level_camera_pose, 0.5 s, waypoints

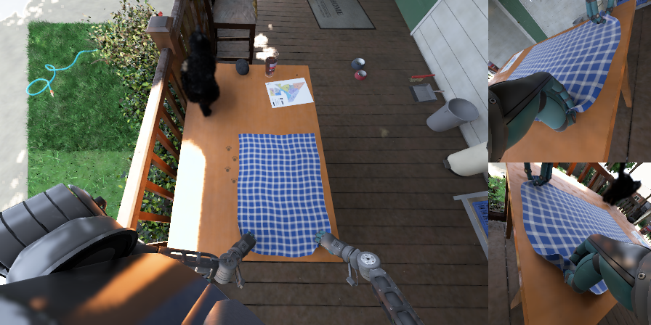R 366 914 -57, 0 100 1, -72 -1 70, 0, tips 17 45 117, 20 59 121, 5 58 122, -12 64 122. L 17 913 -61, 0 100 1, -70 1 -71, 6, tips 16 -39 120, 21 -61 122, 5 -58 123, -12 -62 121. Base. Camera 925, 0 93 36, 100 0 0
R591729236500600501428499570000t500500500i500500500m500500500r500500500 L504728235500600501430501429006t500500500i500500500m500500500r500500500 B500500500

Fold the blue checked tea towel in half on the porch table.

R592729235500600501429499570000t503521490i499478493m500483496r500488500 L503729235500600501430500429000t504472487i499524492m500518496r500511500
